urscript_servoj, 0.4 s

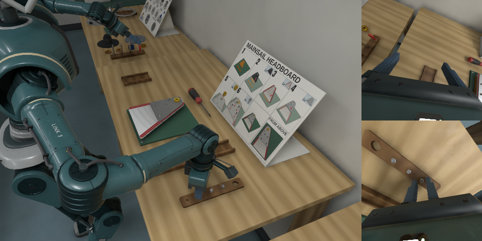R joints 52 77 -64 96 -99 80 57, 409 -457 872, 0 -1 -100, -63 -77 1, 22. L joints 62 89 -63 134 -129 65 62, 446 365 1030, 70 11 -71, 15 -99 0, 110. Torso joints 405. Base. Camera 168 -885 1541, 30 71 -63, 92 -39 0
servoj([0.9132, 1.3510, -1.1145, 1.6828, -1.7316, 1.4031, 0.9983]) # right
rq_move(203) # right
servoj([1.0905, 1.5609, -1.0968, 2.3380, -2.2490, 1.1333, 1.0843]) # left
rq_move(1) # left
set_torso([0.405])
set_base([0.000, 0.000, 0.0000])

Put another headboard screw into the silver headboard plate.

servoj([0.8982, 1.3507, -1.1187, 1.6757, -1.7282, 1.3794, 0.9920]) # right
rq_move(254) # right
